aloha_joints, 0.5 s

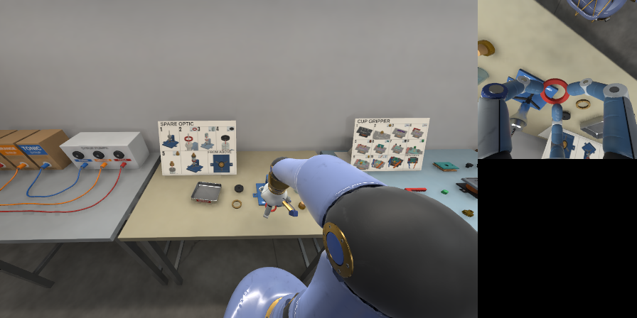R joints 55 -4 55 130 5 41 -95, 408 12 937, 20 0 -98, -3 100 -1, 38, tips 0 -31 133, 22 12 133, -22 12 133. Torso joints 456. Base. Camera 26 149 1492, 78 -2 -63, -3 -100 0
[0.960, -0.078, 0.968, 2.276, 0.089, 0.715, -1.653, 0.27, 0.000, -0.031, 0.133, 0.022, 0.012, 0.133, -0.022, 0.012, 0.133, 0.456, 0.000, 0.000, 0.000]

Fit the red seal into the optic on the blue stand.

[0.950, -0.108, 0.887, 2.013, 0.139, 0.883, -1.782, 0.17, 0.000, -0.027, 0.132, 0.015, 0.009, 0.130, -0.015, 0.009, 0.130, 0.456, 0.000, 0.000, 0.000]
